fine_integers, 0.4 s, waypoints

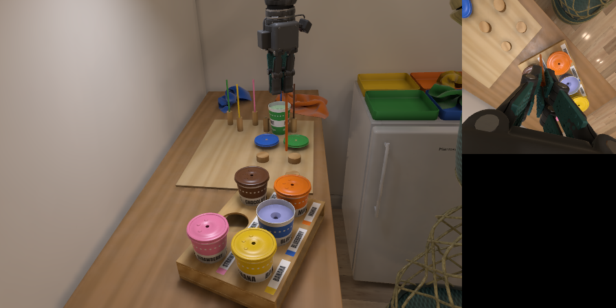R 635 61 1166, 0 -1 -100, -47 88 -1, 5. Camera 555 854 1438, 23 -84 -49, -97 -22 -8
63523,6130,116646,7625,-30476,82,538

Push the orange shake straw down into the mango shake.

61950,12340,115938,7622,-30461,13,0
